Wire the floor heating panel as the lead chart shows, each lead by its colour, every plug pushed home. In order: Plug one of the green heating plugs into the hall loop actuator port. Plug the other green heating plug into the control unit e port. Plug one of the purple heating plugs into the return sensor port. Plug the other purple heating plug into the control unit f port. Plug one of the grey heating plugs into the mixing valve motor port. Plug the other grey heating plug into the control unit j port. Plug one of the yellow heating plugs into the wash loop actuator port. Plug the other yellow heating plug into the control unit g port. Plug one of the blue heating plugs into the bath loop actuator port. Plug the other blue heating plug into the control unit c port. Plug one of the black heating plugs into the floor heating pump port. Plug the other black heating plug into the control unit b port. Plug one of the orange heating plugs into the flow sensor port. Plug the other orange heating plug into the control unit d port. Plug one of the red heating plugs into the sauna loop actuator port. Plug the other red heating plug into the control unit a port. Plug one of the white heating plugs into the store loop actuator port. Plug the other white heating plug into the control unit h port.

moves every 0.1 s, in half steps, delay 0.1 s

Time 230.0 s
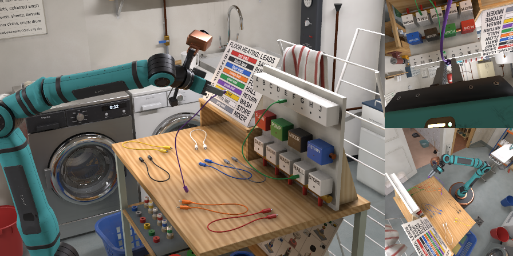C522 R518637665578547542452500588013

R564602411496506505500
R562606412496506505500
R562606412495506506500
R562606415495506506500
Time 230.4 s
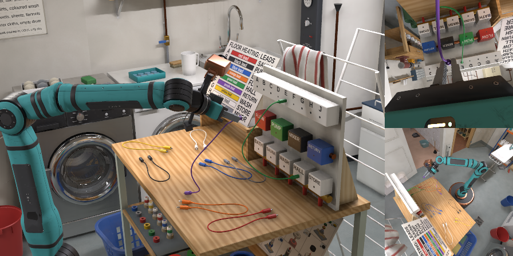C522 R531656647577551539455500589013

R564602418498504507500
R574596431498504507500
R582586450496504505500
R589570477
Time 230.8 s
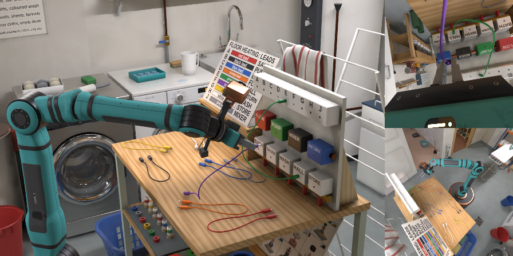C522 R543674633576554536458500591013

R590550501498504501500
R587530518
R583516529
R579508534
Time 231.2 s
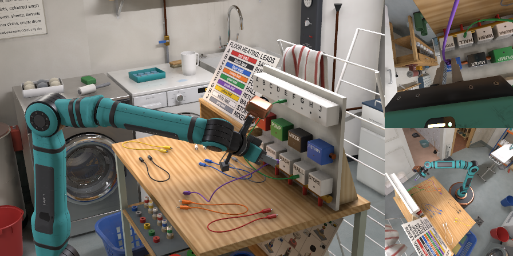C522 R559685630575556534459500591013

R577506538
R577502538
R578500535
R568502532
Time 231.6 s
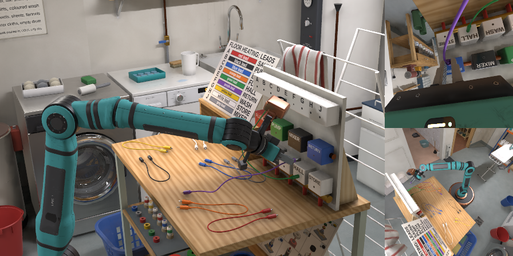C522 R573687636576556533460500592013

R556502529
R534500520
hold
hold
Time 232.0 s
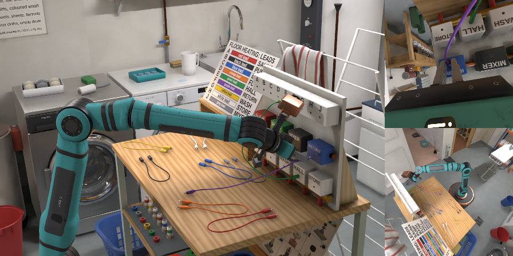C522 R583688641576556533460500592013

hold
hold
hold
hold
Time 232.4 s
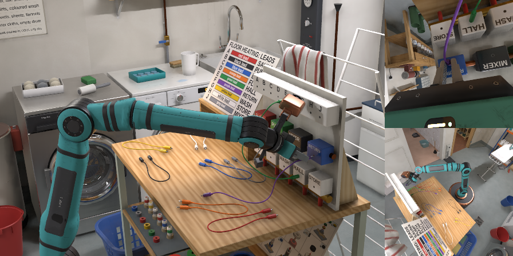C522 R585688641576556533460500592013

hold
hold
hold
R498494504
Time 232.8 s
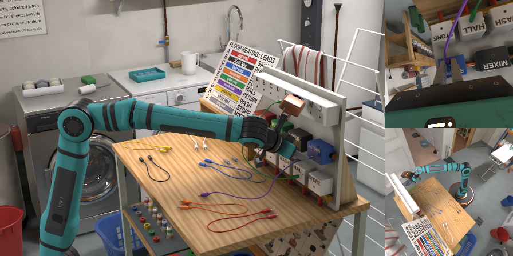C522 R585688641576556533460500592013

R500494507
R505494511
R513496511
R515496511
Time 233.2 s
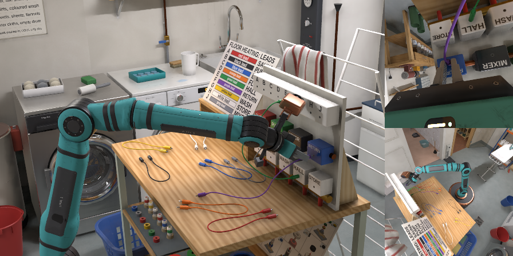C522 R585688642576556533460500592013

R518496511
R519496513
R521496512
R518498511
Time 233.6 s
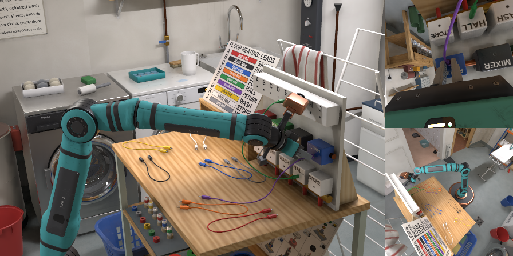C522 R588688644575557533460500592013

hold
hold
hold
R504498505
R498496504500500497516
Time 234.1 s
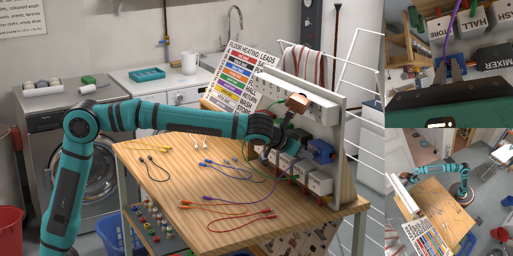C522 R589688644575557533460500592013

hold
hold
hold
R490492497
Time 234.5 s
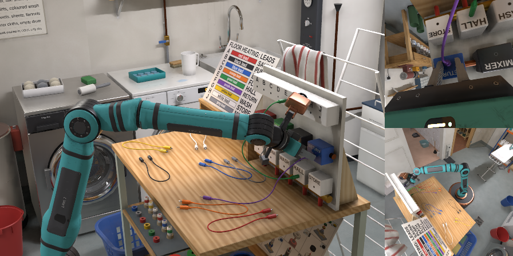C522 R589688645575557533460500591029

R477488492
R459482481
R430472469498500504500
R406468457495500511500
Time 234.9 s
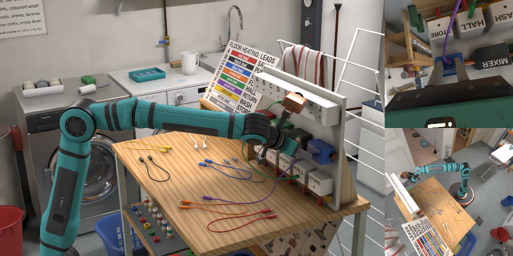C522 R585686643576556533460500591029

R387470451491500521500
R379480447487498529500
R373490449482494536500
R371500456481486539500
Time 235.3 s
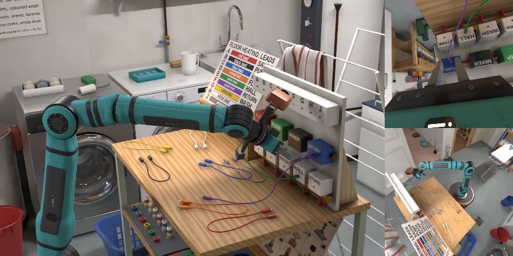C522 R566682634568567531459500591029

R372510475482472536500
R380518491482456530500
R393528514484442522500
R407534529487432517500
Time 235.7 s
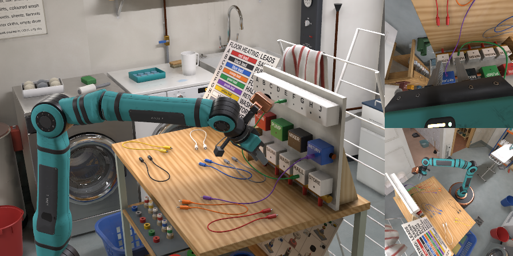C522 R545684631548581532443501582029

R420538536489428513500
R427540539490426510500
R426540542491426509500
R426540542490426507500
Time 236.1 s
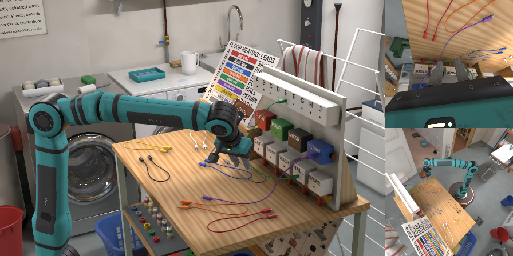C522 R533690636530586541418501557029

R426540542489426505500
R429544542488424504500
R432546542488424504500
R436546542487424502500
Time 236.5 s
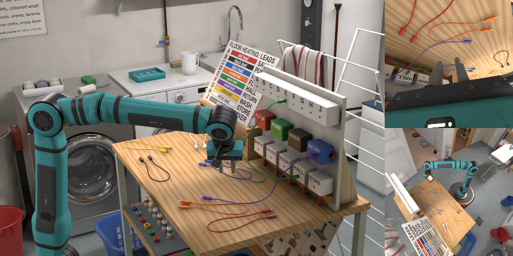C522 R520699644506590543401502510029

R439546542488424501500
R442544543487424499500
R449546542489424498500
R456546542489424495500
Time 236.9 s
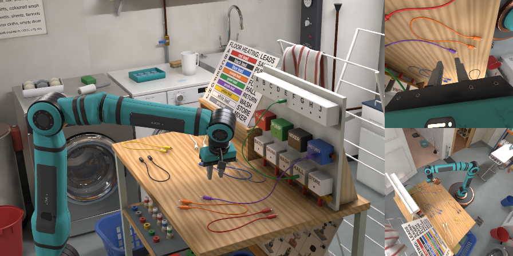C522 R510707651488593534406501466029

R465548540489424495500
R472546540491426494500
R482548540492430496500
R492548540494436495500
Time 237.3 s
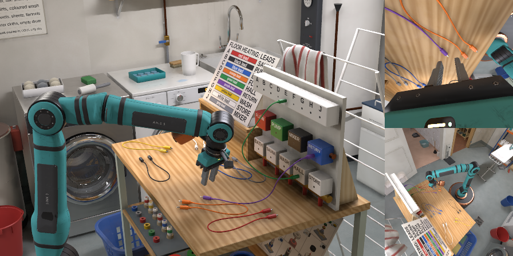C522 R504716658479595521431501428029

R501542532496448495500
R505532524498462497500
R502516513
R502506506499492498500
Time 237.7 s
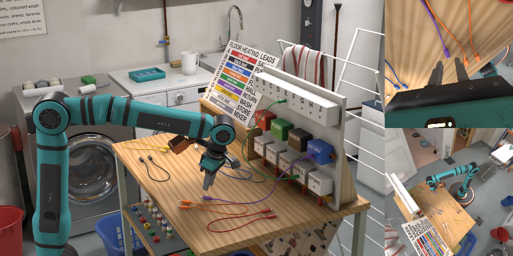C522 R504722663476596512454500411029

hold
R498498501
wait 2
R497512502500498500500
R495528504500496500500
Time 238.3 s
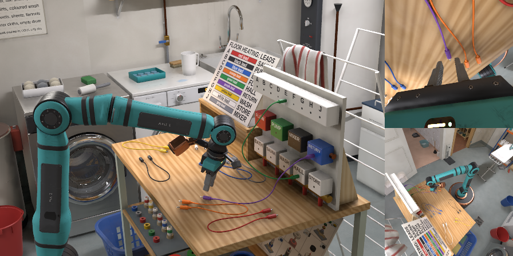C522 R505724663477597511457500410029

R495544506500494500500
R494550505
R497546502
R496536498500498500500
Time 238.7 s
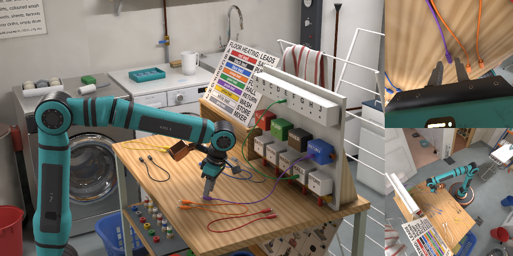C522 R504730664476597510459500409029

R496522498
R497508500
hold
R498500501500500500471
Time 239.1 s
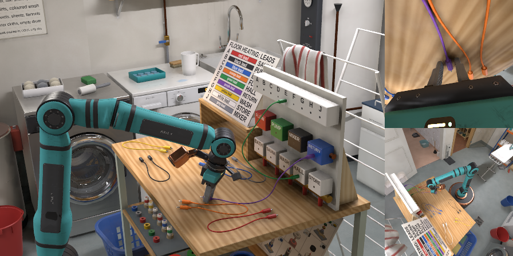C522 R504735664476597510460500408029

hold
hold
hold
R497496500
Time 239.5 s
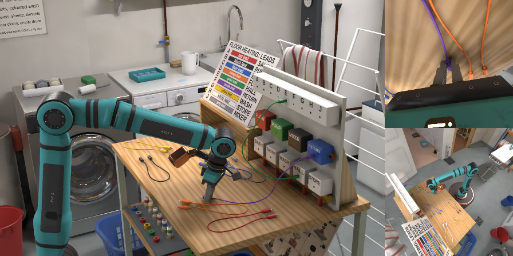C522 R504735664476597510460500408013

R497482500
R497464500
R494440499
R494426499
R494432499
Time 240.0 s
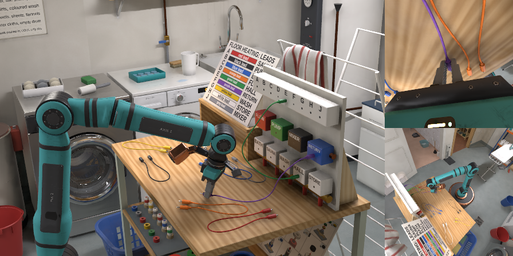C522 R504730664476597510460500408012

R497446500
R497468500
hold
hold
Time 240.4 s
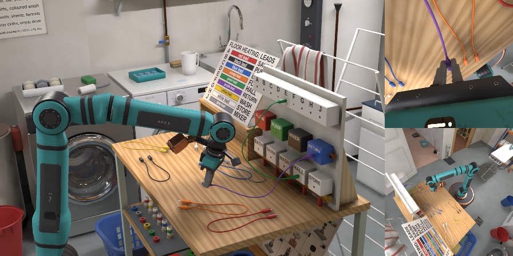C522 R504721664476597510460500408012

hold
R499482498499510498500
R501462494499522498500
R506434491499540498500
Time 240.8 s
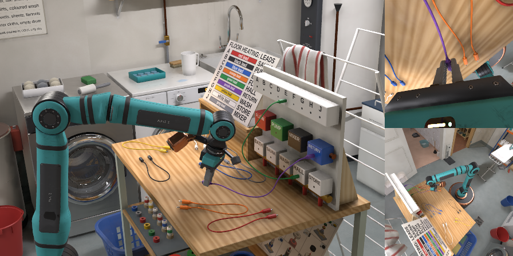C522 R504719663476597511458500409012

R510416490502554499500
R520404490502566499500
R527400493502572499500
R536400496500574500500
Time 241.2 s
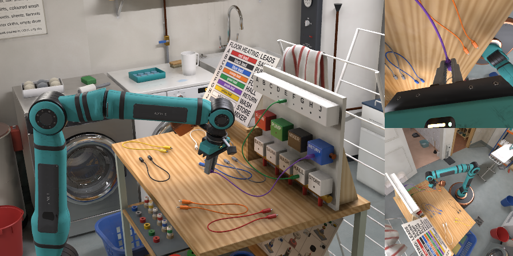C522 R507705662482597518430500428012

R540400498499574498500
R546402499499574498500
R548404502500574497500
R554410503502574499500
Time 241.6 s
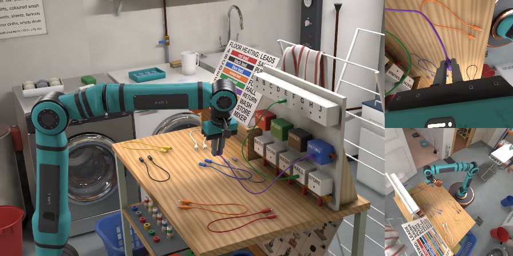C522 R513690661490597523408499460012

R558414502502576499500
R564418503502576499500
R565422504500576497500
R569424506499574498500
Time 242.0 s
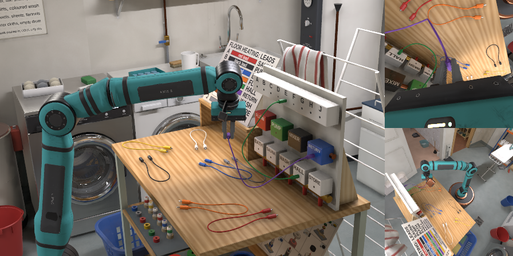C522 R525674661502597525401499511012

R572426507499574498500
R578426505500574497500
R582428504500576497500
R584432503500576497500
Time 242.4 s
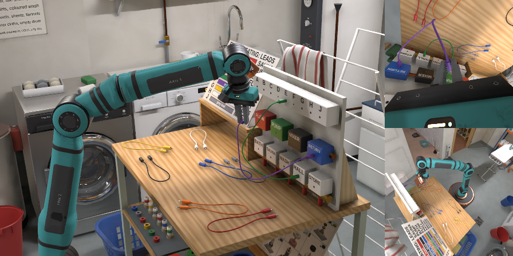C522 R538661662513597521415499553012

R585436505500574497500
R590448511500568497500
R594464520499558498500
R594488530499542498500
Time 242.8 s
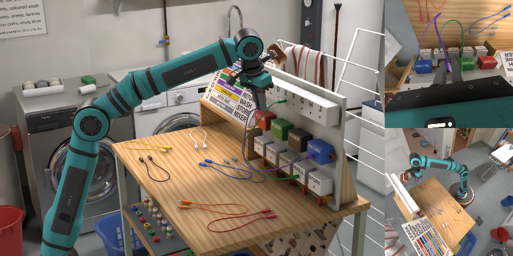C522 R554651663521597515446499584012

R588506535499524498500
R571516532499510498500
R553520528
R530514518
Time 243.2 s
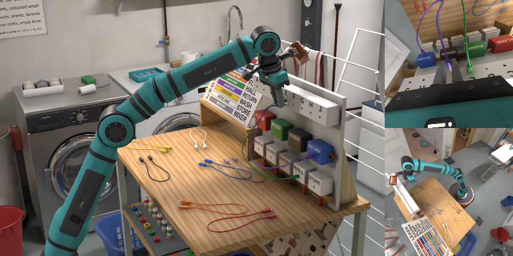C522 R569652668523597511459500591012

hold
hold
hold
hold
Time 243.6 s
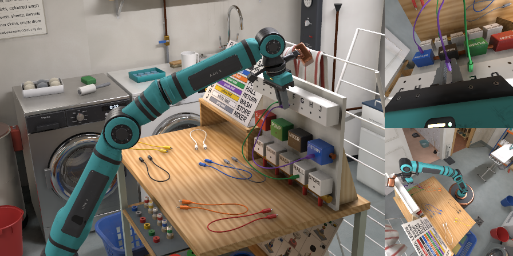C522 R572653670524597511459500591012

hold
R500498503
R503498508
R510498510
R514498512500502500500
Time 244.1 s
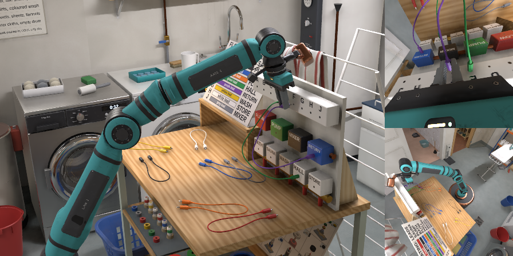C522 R572653670524597511459500591012

R517498510
R519496509
R520496510
R520496510
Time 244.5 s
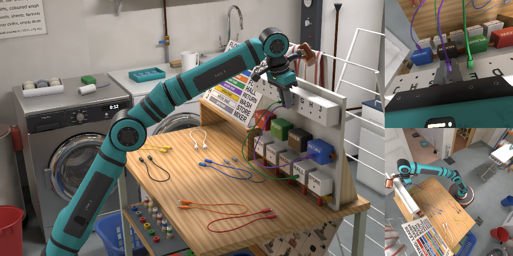C522 R575654671523597510460500592012

hold
R509496506
hold
hold
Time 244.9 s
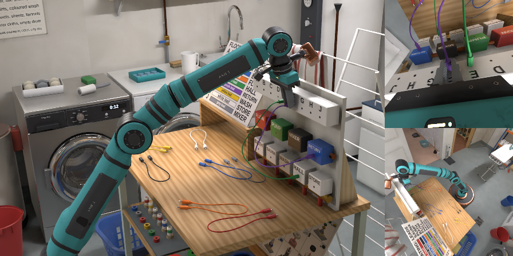C522 R576654672522597510460500591012

R505496504
R501498502501500494516
hold
hold
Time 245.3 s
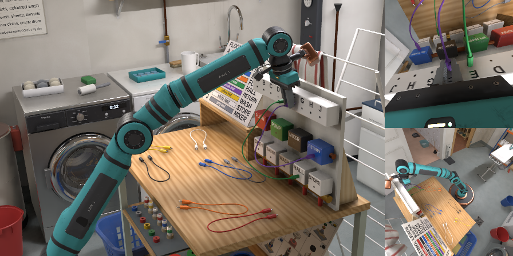C522 R576654672522597510460500591013

hold
R489490498
R481480494
R467466492
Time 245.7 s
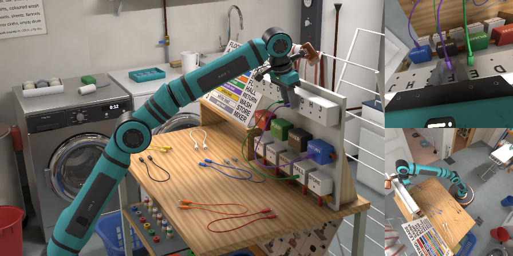C522 R577654672524597510460500591028

R441448491502496499500
R420440496502490496500
R404462518504480492500
R399496542506470488500
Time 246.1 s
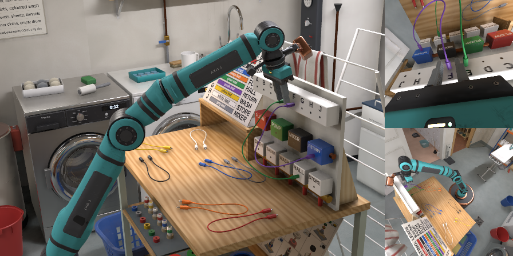C522 R571648671524597511458500591028

R400530563509462486500
R407550573511456485500
R411564575512454486500
R416574574513454488500
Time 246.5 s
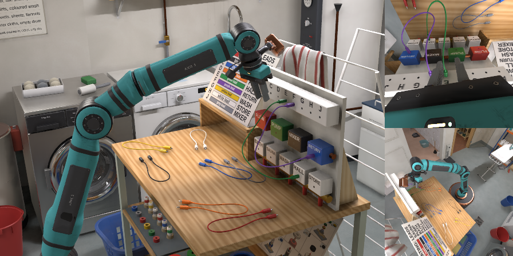C522 R553649680528594521440500580028

R422578577513452491500
R431578578513452491500
R440580581514450492500
R445584585512450493500
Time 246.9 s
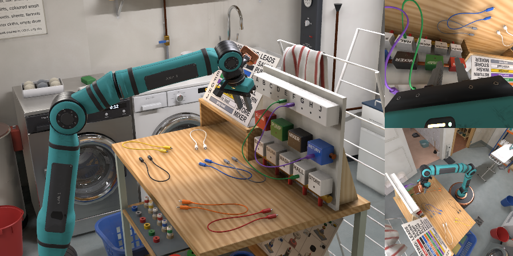C522 R540663693526590535420500560028

R447588583512450496500
R449592582510450497500
R456596582510448497500
R463600582509448499500
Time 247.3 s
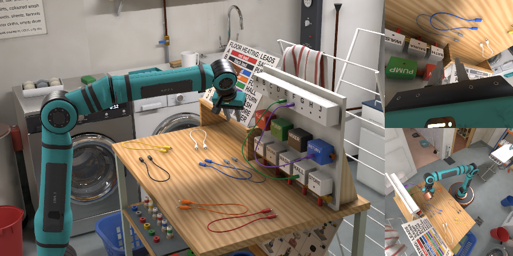C522 R531678708517586548406500533028

R472606580510448500500
R476610579508448501500
R484610573506450501500
R492606570504450502500
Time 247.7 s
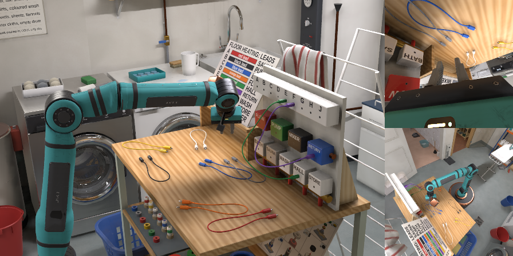C522 R525697721502583555400501503028

R497602564504452502500
R501596559504456502500
R503580548501466502500
R504562536500476500500
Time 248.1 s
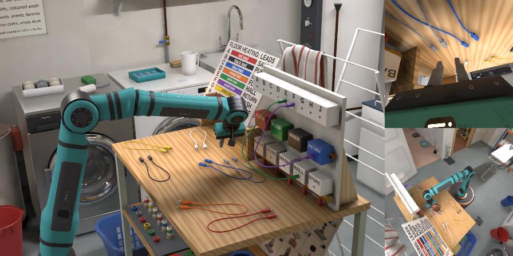C522 R525713732487582555403500477028

R502536523500486500500
hold
hold
hold
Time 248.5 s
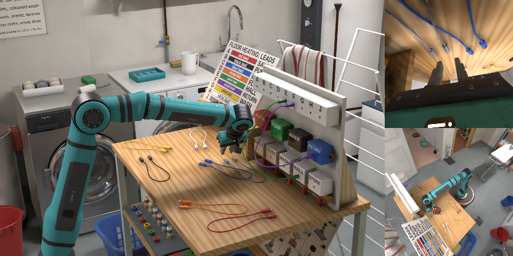C522 R526724738479582553407500464028

R497504500508502504500
R498510501515502507500
R500518500524504509500
R501522502530506510500
